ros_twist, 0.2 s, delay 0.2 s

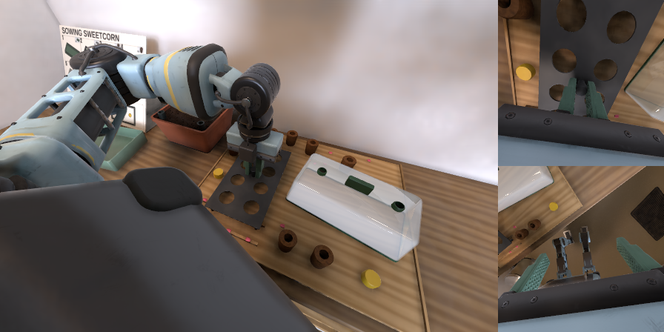R 339 -137 271, 0 0 -100, 0 -100 0, 110. L 412 263 58, 0 0 -100, 37 -93 0, 17. Base. Head 46 48. Camera 195 57 406, 47 48 -74, 72 -70 0

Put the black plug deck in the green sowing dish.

right_twist: {linear: {x: 0.000, y: 0.000, z: 0.000}, angular: {x: 0.00, y: 0.00, z: 0.00}}
right_gripper: {position: 0.110}
left_twist: {linear: {x: -0.007, y: 0.006, z: 0.139}, angular: {x: 0.00, y: 0.00, z: 0.13}}
left_gripper: {position: 0.000}
cmd_vel: {linear: {x: 0.000, y: 0.000}, angular: {z: 0.00}}
head: {pan: 0.00, tilt: 0.00}
